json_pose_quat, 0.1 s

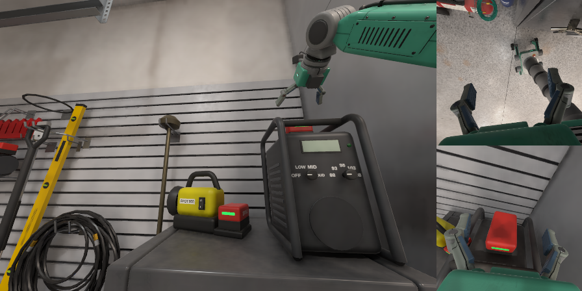R 492 -407 976, 88 -32 -34, -34 -94 0, 116. L 336 227 352, 0 0 -100, 0 -100 0, 116. Base. Head -14 -16. Camera 119 -21 693, 93 -24 27, -25 -97 0
{"right": {"position": [0.492, -0.407, 0.976], "rotation": [0.098, 0.807, -0.144, 0.565], "gripper": 0.116}, "left": {"position": [0.336, 0.227, 0.352], "rotation": [0.001, -1.000, 0.000, 0.001], "gripper": 0.116}, "base": [0.000, 0.000, 0.000], "head": [-0.251, -0.278]}

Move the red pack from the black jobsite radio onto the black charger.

{"right": {"position": [0.504, -0.409, 0.957], "rotation": [0.093, 0.828, -0.147, 0.534], "gripper": 0.108}, "left": {"rotation": [0.000, -1.000, 0.000, 0.001]}}
